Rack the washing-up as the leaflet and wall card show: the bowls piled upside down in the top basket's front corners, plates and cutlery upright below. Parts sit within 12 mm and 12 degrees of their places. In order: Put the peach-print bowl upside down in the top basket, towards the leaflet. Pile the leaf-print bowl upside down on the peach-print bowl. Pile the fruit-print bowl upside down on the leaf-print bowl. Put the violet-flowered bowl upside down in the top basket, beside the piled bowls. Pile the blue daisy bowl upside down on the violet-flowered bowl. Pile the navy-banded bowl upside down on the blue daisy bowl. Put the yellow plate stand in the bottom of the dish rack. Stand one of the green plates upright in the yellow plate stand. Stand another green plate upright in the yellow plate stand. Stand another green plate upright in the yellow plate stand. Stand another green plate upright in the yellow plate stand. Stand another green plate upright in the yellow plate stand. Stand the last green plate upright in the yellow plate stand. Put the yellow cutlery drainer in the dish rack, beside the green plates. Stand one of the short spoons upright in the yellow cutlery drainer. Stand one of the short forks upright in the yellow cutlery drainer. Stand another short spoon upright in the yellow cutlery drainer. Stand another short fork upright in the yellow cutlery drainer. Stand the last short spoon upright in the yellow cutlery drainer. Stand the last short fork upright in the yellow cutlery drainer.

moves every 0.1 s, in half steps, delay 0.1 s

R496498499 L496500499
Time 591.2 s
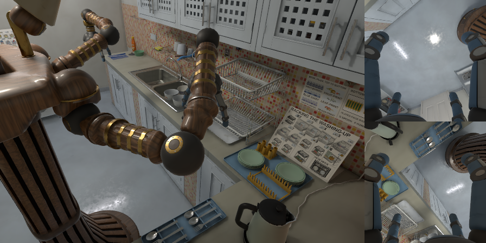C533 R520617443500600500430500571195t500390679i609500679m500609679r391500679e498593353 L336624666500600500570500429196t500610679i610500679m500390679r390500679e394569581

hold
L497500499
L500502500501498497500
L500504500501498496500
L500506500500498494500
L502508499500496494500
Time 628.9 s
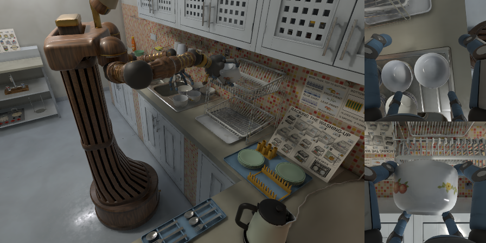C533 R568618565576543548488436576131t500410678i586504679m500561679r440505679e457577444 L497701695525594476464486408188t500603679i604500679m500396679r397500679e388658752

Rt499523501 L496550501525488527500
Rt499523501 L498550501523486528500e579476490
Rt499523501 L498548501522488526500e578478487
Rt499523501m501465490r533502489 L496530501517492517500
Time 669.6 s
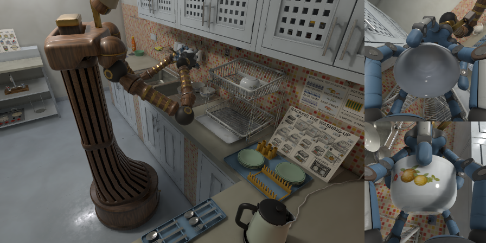C533 R514631672521516596563422499144t500401679i592500679m500565679r435500679e500660508 L509633678540481411409501459130t500578679i572500679m500428679r423500679e391696720

Rm500495500r505500500
Rm500495500r505500500
Rm500495500r501500500
Rm500495500r499500500
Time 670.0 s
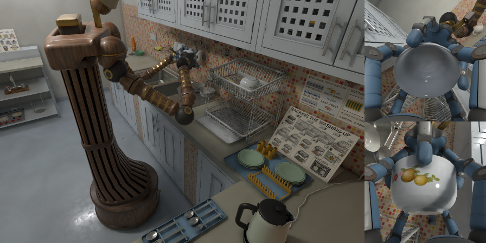C533 R514631672521516596563422499138t500401679i592500679m500559679r438500679e500660508 L509633678540481411409501459130t500578679i572500679m500428679r423500679e391696720

Rt500505501i499500500m500499500r501500500
Rt500521500i486500501m500488497r513500497
Rt500533500i469500501m500473492r529500493
Rt500542498i453500497m500458484r542500485
Ri454499496m500456483r542498485
hold
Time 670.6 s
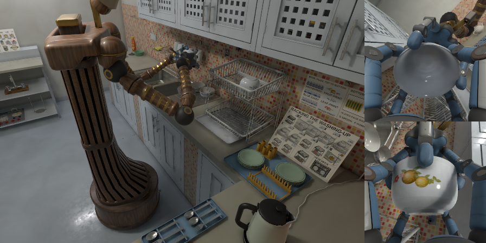C533 R514632672522516596563422499132t500408678i588501679m500559679r441503678e500661508 L509633678541481411409501458130t500578679i572500679m500428679r423500679e391696720

R499496498i455500496
R501498497m501457484
hold
hold
Ri456501496
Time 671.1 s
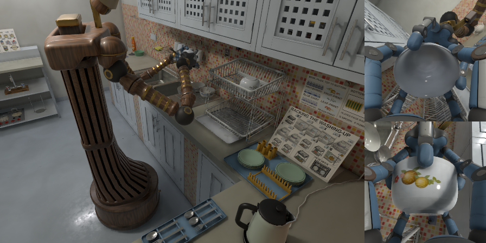C533 R514632672522517596563422499132t500408678i588502679m499559679r440503678e500660508 L510633678541481411409501458130t500577679i572500679m500428679r423500679e391696720

hold
hold
hold
Ri456502496m501458484
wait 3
Rt500535499i459503498m501461487r538497488
Rt500534499i462503498m501463488r536497489
R501496497t500532500i464503499m501464489r534497490
Ri465503499m501465489r533497490
Rt500531500i466503499m501466489
Rm501467490r532497491
Rt500530500i467503499 L497498497500500500500i476500497r525502498
Ri467504499
Rr533498490 L497498497
hold
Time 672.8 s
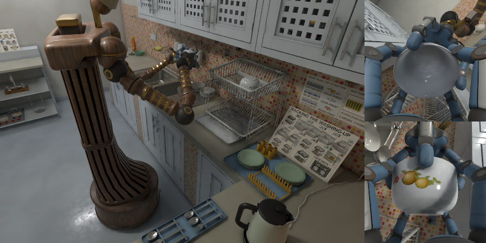C533 R515632672522517596563422499132t500408678i588503679m499560679r440503679e500660508 L510633678542481411410501457130t500577679i572499679m500428679r423500679e391696720

Lt499487499i479501497m500521497r521502498
Lt500495500i491500500m500509500r509501500
Lt500501500i501500500m500499500r499500500
Lt500501500i501500500m500499500r499500500
Ri468503499m502467490r532498490 Lt500502500i501500500m500499500r498500500
Lt500502500i502500500m500499500r498500500
Lt500505500i504501500m500496500r496500500
Lt500509500i514501500m500487500r491501500
Lt500514500i518501499m500480499r486501500
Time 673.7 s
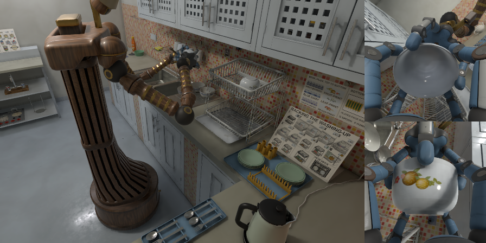C533 R515632672521516596563422499132t500409678i588504679m499561679r440503679e500660508 L510633678541481411409501458140t500582679i577499679m500423679r419499679e391696720

Lt500516500i520500500m500480500r483501500
Lt500512500i514500500m500486500r487500500
Lt500507500m500494500
Li502500500
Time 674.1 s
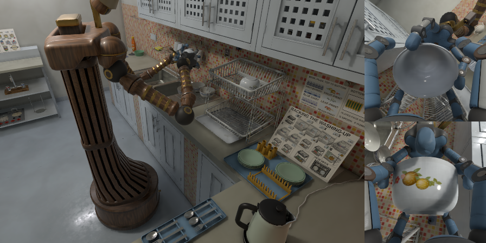C533 R515632672521516596563422499132t500409678i588504679m499561679r440503679e500660508 L510633678541481411409501458179t500599679i599500679m500401679r402500679e391696720

Rt499528500i469503499r532499490
Lt500499500
hold
hold
L495500498
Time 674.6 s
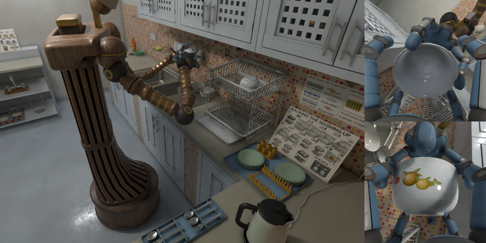C533 R515632672521516596563422499132t500410678i588504679m499561679r440504679e500660508 L510633678541481411409501458180t500600679i600500679m500401679r400500679e391696720

R497496497 L492504496500502500500
hold
R498496494499500498500 L497502499
R505488460493502492500 L485508529
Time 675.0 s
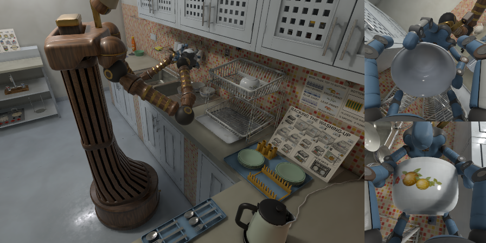C533 R515631672521516596563422499132t500410678i588504679m499561679r440504679e500660508 L509634678540481411409500459180t500600679i600500679m500401679r400500679e391696719

R512478417484502485500 L469520567503498503500
R522476396477502478500e505392398 L466536572510494509500e466494517
R528482396475504477500e499380398 L474552556514490516500e460494519
R540486405472504476500 L479566542518486521500e458498513
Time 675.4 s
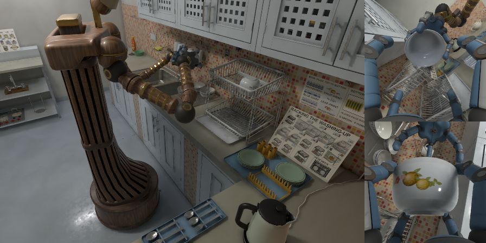C533 R520628652527527592551414510132t500410678i588504679m499561679r440504679e500641488 L503642692546489412411497454180t500600679i600500679m500401679r400500679e383696721

R548488410472504476500 L483572536520484525500
R551490411472504476500t499527500i470504499m503466490r533499490 L483574534520484527500
R550492409472504476500e468392435 L480574533523484528500
R550490409472506476500e464392441 L481570535523484528500
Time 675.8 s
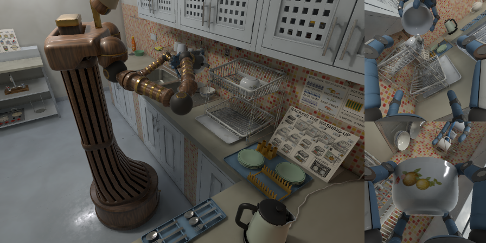C533 R531627632536539584534410527132t500410678i588505679m499561679r440504679e494617470 L500660700557511419419488442180t500600679i599500679m500401679r400500679e373698721

R551488407472506476500 L483568534522484526500
R552490409472504476500 L487566535522484526500e472490517
R555494410472504476500t499527500r533499490 L491566533522484526500e475486520
R555494410471506474500t499527500 L491562535522484526500
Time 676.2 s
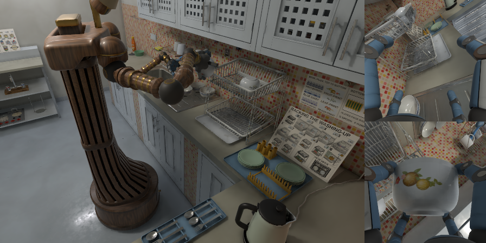C533 R544626611548548574518413545132t500410678i588505679m499562679r440504679e483598459 L497677709562535430430483430180t500600679i600500679m500401679r400500679e366697723

R552490409472506476500t499527500e455436470 L492556537524484525500
R549488408474506475500t499526500e451436471 L494552536524484525500
R547488406474506475500t499526500e453446475 L494550536524482525500t500501500i501500500m500499500r499500500
R547488406472504476500t499526500r533499490e456456480 L498546537524484525500
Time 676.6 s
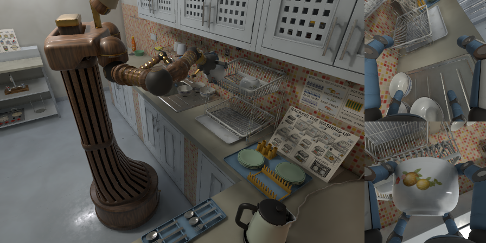C533 R556624590560551561504422562132t500410678i588505679m499562679r440505679e472585451 L496690718561558446444484419180t500600679i600500679m500401679r400500679e363693727

R548488408472504476500t499526501e460460483 L502540535523484523500t500502500i502500500m500498500r498500500
R549492412474506475500e465470485 L506534534525484523500t500501500r499500500
R546496415474506475500e472482487 L505528532526484525500t500501500r499500500
R530496442481504483500e485490493 L505526530526484525500i501500500m500499500
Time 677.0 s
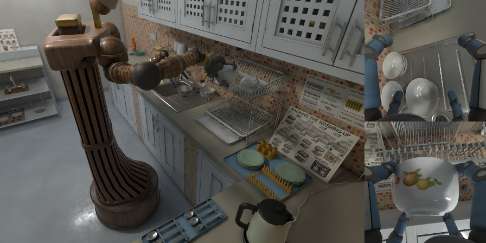C533 R568623570571550549492436577132t500410678i588505679m500562679r441505679e463579447 L498699726554577465456491411184t500602679i602500679m500399679r398500679e365686734

R509496478e498496501 L507524531527486522500t500501500i501500500r499500500
Re506500504 L509524535525486523500m500499500
R495498504500502500500 L507522538525484523500t500501500i501500500m500499500r499500500
L509522535527486522500t500501500r499500500
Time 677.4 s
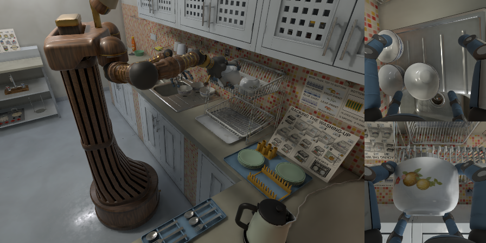C533 R570623567573550547491439579132t500410678i588505679m500562679r441505679e462578446 L499705735542590487467502405186t500603679i603500679m500397679r397500679e372678741

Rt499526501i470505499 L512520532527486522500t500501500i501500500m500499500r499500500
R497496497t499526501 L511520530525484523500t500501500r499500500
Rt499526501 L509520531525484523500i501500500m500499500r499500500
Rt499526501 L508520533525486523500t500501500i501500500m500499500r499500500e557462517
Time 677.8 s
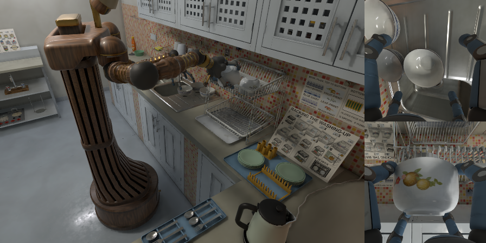C533 R570623567573550546492439579132t500410678i588505679m500562679r441505679e462578446 L502711743525596509477515404188t500604679i604500679m500396679r396500679e383670746

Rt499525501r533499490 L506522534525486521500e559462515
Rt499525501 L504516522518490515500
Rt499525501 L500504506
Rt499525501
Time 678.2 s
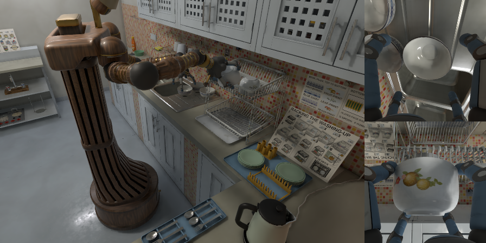C533 R570623567573550546492439579132t500410678i588505679m500562679r441505679e462578446 L503714748513596523481525405190t500605679i605500679m500395678r395500679e391665748

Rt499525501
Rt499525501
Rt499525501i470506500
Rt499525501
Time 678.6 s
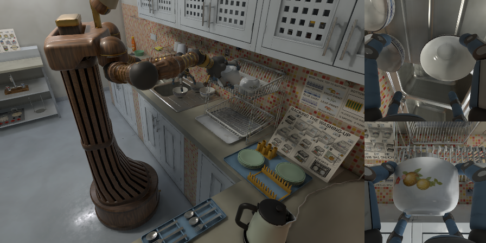C533 R569623567573550546492439579132t500410678i588505679m500562679r441505679e462578446 L502714748514596523481525405190t500605679i605500679m500395678r395500679e391665748

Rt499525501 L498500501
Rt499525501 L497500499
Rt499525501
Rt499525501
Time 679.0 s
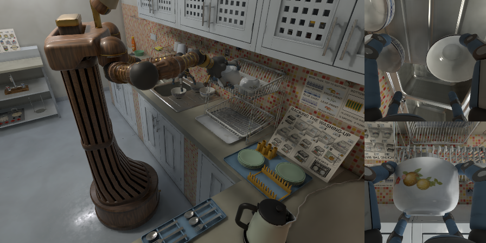C533 R569623567573550546492439579132t500410678i589505679m500562679r441505679e462578446 L502714748514596523481525405190t500605679i605500679m500395678r395500679e391665748

Rt499525501
R509494507503500497500t499525501r533500490 L492500496496500501500
R537488525507500489500t499525501 L476502485486502507500
R562486541511500483500t499525501e565570525 L462506478479502512500
R578488550513500483500t499525501 L456510471478502515500e493504498
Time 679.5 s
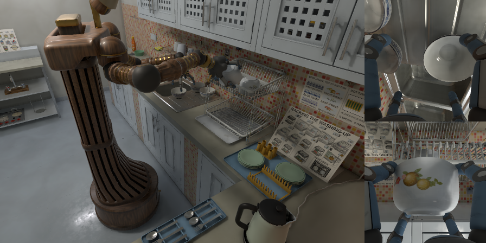C533 R575621571576544548488437577132t500411678i589505679m500562679r441506678e469587449 L499715746510598516480518404190t500605679i605500679m500395678r395500679e389666748

R582492551512500485500t499525501 L456512473478500515500t500498501i498500501m500503501r502500501e490490508
R579496548508500487500t499525501 L463518479481500511500t500493502i491500503m500510503r509500503e491476516
R570498547507502489500t499525501 L474528486488500507500t500495500i496500500m500505500r504500500e494480513
R563502545t499525501 L485538495493500505500i497500499m500504499r503500499e498500501
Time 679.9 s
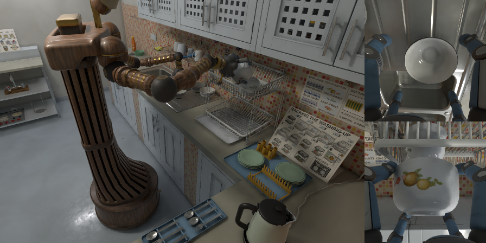C533 R594620582579533551481433572132t500411678i589505679m500562679r441506678e484600459 L491719740502600502478502402181t500601680i601500680m500400680r399500680e386664750

R557508541500500500500t499525501 L494546500t500495499i496500499m500501499r504500499e504514492
R544514533496500506500t499525501 L498548501t500493499i498500499m500503499r503500499e505516490
R530518523493502509500t499525501 L501536502t500498500i496500500m500505500r504500500
R519520517490500512500t499525501 L498516501t500499500i496500500r504500500
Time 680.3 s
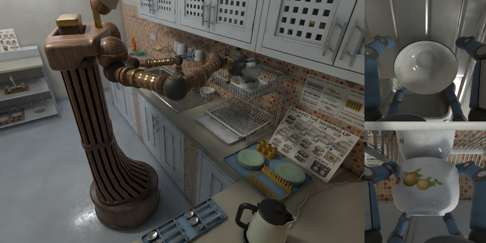C533 R606623590579535551483433573132t500411678i589505679m500562679r441506678e492597468 L490729740500600500478500402170t500594679i596500679m500404679r404500679e386667748

R513522512487500517500t499525501 Lt500499500i496500500m500505500r504500500
R507526508485500523500t499525501 Li496500500m500505500r504500500
R506530506484500525500t499525501 L497498499t500497500i496500500m500505500r504500500
R508530505482502526500t499525501 L497498499t500497500i496500500m500505500r504500500
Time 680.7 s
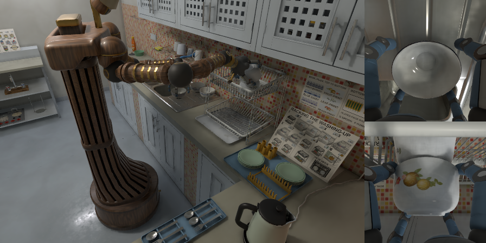C533 R610631593572551547492439579132t500411678i589505679m500562679r442506678e496582478 L490730740500600500478500402163t500593679i592500679m500410679r408500679e386667748

R510528505482502526500t499524501 Lt500497500i496500500m500505500r504500500
R515528505482500526500t499524501e530474566 L497498499t500497500i496500500m500505500r504500500
R515528505482500526500t499525501e533490567 L497498497t500497500i496500500m500505500r505500500
R509524507485500523500t499525501e533504560 Lt500496500i496500500m500505500r505500500
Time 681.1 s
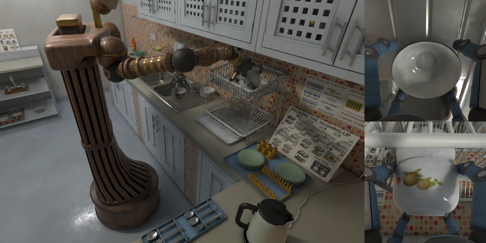C533 R613639594561570538503450586132t500411678i589506679m500562679r442506678e502575490 L490730740500600500478500402154t500589679i588500679m500415679r413500679e385667748

R505524507488500519500t499525501r532498490e527510552 L497498499t500496500i495500500m500505500r505500500
R503520503491502512500t499524500e523516539 Lt500496500i495500500m500505500r505500500
R501514502496502506500t499525501e515516524 L499496498t500496500i495500500m500501500r505500500
Rt499525501e509512514 Lt500496500i495500500r499500500
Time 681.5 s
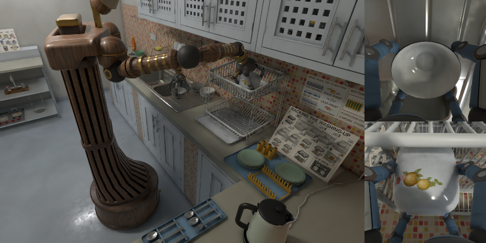C533 R614644595551580532510458590132t500411678i589506679m500562679r442506678e505576497 L490730740500600500478500402146t500585679i582500679m501419679r417500679e385667748

R498504501t499525500i470503499 Lt500496500i495500500r499500500
Rt499525500r531499490 Li494500500m499508500r507500500
Rt499525500 Lt500491501i485500500m500518500r519500500
Rt499524500 Lt500484500i476501498m500527498r528500498
Rt499524500r532499490 Li476500498m500527498
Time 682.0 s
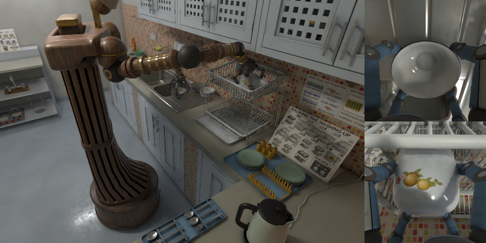C533 R614644595551580531510459591132t500411678i589507678m500562679r441506678e506576498 L490730740500600500478500402142t500582679i579500679m500421679r419500679e385667748

Rt499524500 L497496499m499526498
Rt499525501
Rt499525501
Rt499525501
Rt499525501
R497498499500500500500t499525501
Rt499525501
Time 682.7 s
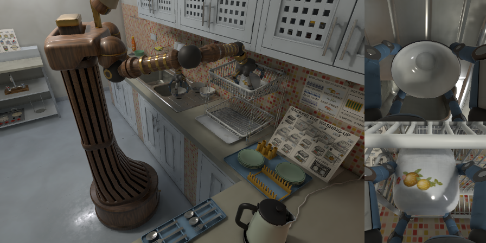C533 R614644595551581531510459591132t500411678i589507678m500562679r441506678e506576498 L490730740500600500478500402141t500582679i579500679m501421679r419500679e385667748

R497498499t499524501
Rt499525500
R497496497500500500500t499525501
Rt499525501
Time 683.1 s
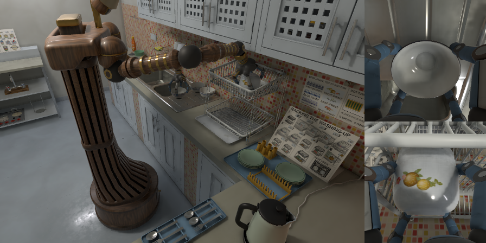C533 R614644595550581530510460591132t500411678i589507678m500562679r442506678e506576498 L490730740500600500478500402141t500582679i579500679m501421679r419500679e385667748

Rt499525500
Rt499525501
Rt499525501
R497500499t499514501i483502501m501480496r518500496 L499480498
R498504501503500497500t500501500i498500500m500498500r502500500 L499452496
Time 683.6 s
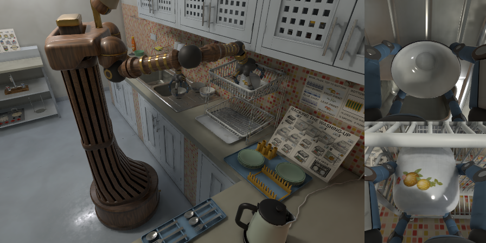C533 R614644595550581530510460591132t500411678i589507678m500563679r441506678e506576498 L490729740500600500478500402141t500582679i579500679m500421679r419500679e385667748

R500504500t500499500i501500500m500501500r499500500 L496430495
R500504500t500498500i501500500m500501500r499500500 L497424497e514462521
R500500500502500499500t500499500i501500501m500501500r498500500 L499428498e512438532
R498498501t500499500i501500501m500502500r498500500 L499430496499502498500e506440530
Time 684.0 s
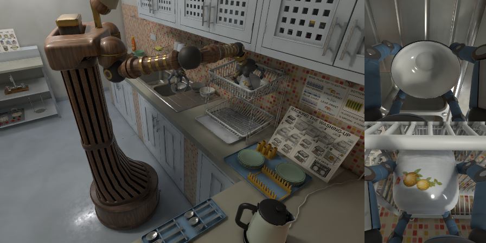C533 R614645595551580531510458590137t500407678i593506678m500564679r439506679e506577498 L490714739500600500478500402141t500582679i579500679m500421679r419500679e386658753

R492492496504500494500t500497500i506498501m500511500r489498500 L498432490495502493500e498464518
R483476489511500483500t500492500i512495500m500522500r478496500 L500438483491504486500e488490507
R475460484518500474500t500490501i516495500m500529500r469495500 L503442473486506479500e478508499
R470450481519500472500t500486500m500528500r468496500 L505444466482508473500e470520494
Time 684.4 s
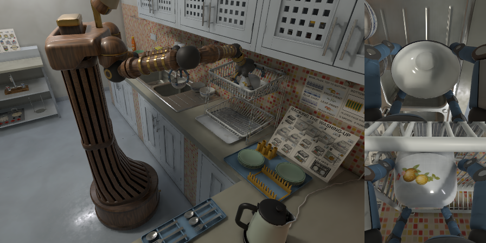C533 R612640594560571537505451587164t500399678i605502679m500583680r420503680e501574489 L491700735511599494475497403141t500582679i579500679m500421679r419500679e382655755

R467448480518500474500t500493501i505498500m500521499r476497499 L507446461481510471500
R467452480517498477500t500496500 L508450459481510471500
R468460477516498479500t500501500 L510454458480510469500
R467468474513500483500t500503500 L511454455480508469500
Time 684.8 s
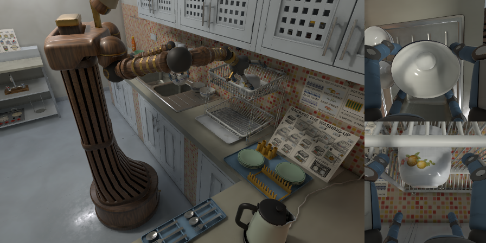C533 R605629590571554545494441580192t500392678i610500679m500604679r397500679e493576475 L493689726532592478466490407141t500582679i579500679m500421679r419500679e374662752

R462474471512500485500t500504500r499500500 L508452452480508469500
R455480470509500488500e469536450 L510450456482510468500e485554465
R448486468505500492500i498500500e466526453 L509448461482510468500e491556463
R445488465504498494500i497500500e462520454 L510450462480510469500e491550465
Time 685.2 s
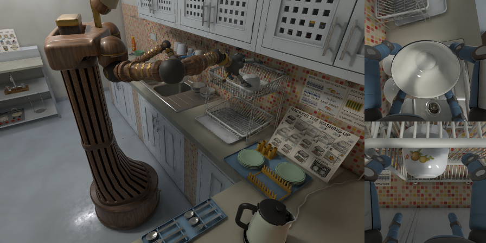C533 R596624584576544548489436576189t500395678i609500679m500604679r396500679e485583463 L497678716550578463457486411141t500582679i579500679m500421679r419500679e370674745

R446488462502498495500i496500500e458514456 L508450459480510469500e493546464
R444490463501500497500i496500500e458506460 L509452454480510469500e496548461
R440492464e455498463 L511454454480510469500e500548460
R438492465e454490466 L513452455480508469500e506546457
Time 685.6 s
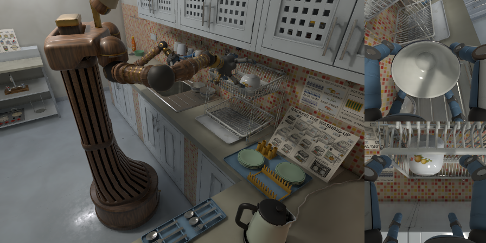C533 R583622576577542549487436576189t500396678i604500679m500604679r396500679e474584453 L500667706563558449446485417141t500582679i579500679m500421679r419500679e369684737

R436490466e450480469 L513452459480508467500e507546455
R436486466499500503500e445468471 L511454460480510467500
R449486472498500505500e457470482 L509456461480510469500
R474492486e481480494 L511454460480510469500
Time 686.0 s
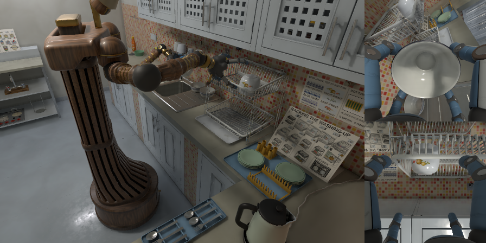C533 R570619568576543548488436576189t500396678i604500679m500604679r396500679e462579446 L503656696570534437437487423141t500582679i579500679m500421679r419500679e371693727

L513454459480510467500
L512454457480508467500
R500500500 L510454458480508469500
L508454457482510468500
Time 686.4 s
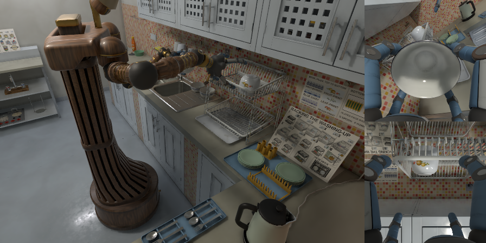C533 R570619568576544548489436576189t500396678i604500679m500604679r396500679e461578446 L507645686570507429430492430141t500582679i579500679m500421679r419500679e375701716

L508452459480510467500
L510452458480510467500i477499499m500525498r526499499
L509462467484506474500
L503480484491502486500
